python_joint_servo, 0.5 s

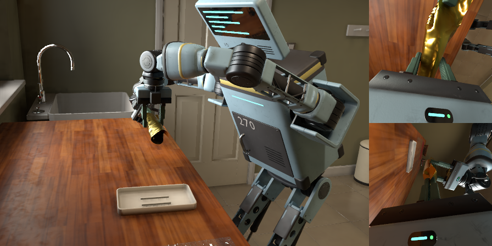R joints 128 75 -115 118 19 34 122, 474 -184 148, 27 96 0, -49 14 86, 2. L joints 146 -5 -107 68 -57 84 -40, 506 -77 151, 1 0 -100, -96 28 -1, 45. Torso joints 393. Camera 1014 936 495, -51 -81 -29, -85 52 4
right.servo_j([2.230, 1.303, -2.014, 2.058, 0.326, 0.593, 2.122])
right.gripper.move(0.002)
left.servo_j([2.554, -0.082, -1.869, 1.188, -0.990, 1.466, -0.693])
left.gripper.move(0.045)
torso.move(0.393)

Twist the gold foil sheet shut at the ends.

right.servo_j([2.168, 1.312, -1.942, 2.062, 0.285, 0.585, 1.867])
right.gripper.move(0.003)
left.servo_j([2.552, -0.085, -1.870, 1.176, -0.985, 1.477, -0.692])
left.gripper.move(0.040)
